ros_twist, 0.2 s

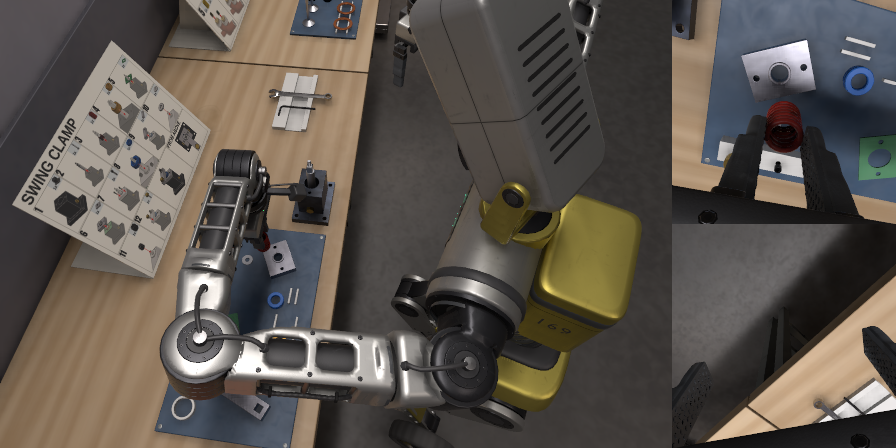R 309 -361 234, 0 0 -100, 25 97 0, 110. L 440 86 129, 0 0 -100, -34 94 0, 27. Base. Camera 107 393 898, 24 -44 -87, -90 -44 -2

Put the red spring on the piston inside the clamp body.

right_twist: {linear: {x: 0.000, y: 0.000, z: 0.000}, angular: {x: 0.00, y: 0.00, z: 0.00}}
right_gripper: {position: 0.110}
left_twist: {linear: {x: -0.014, y: -0.226, z: 0.138}, angular: {x: 0.02, y: 0.00, z: 0.06}}
left_gripper: {position: 0.000}
cmd_vel: {linear: {x: 0.000, y: 0.000}, angular: {z: 0.00}}
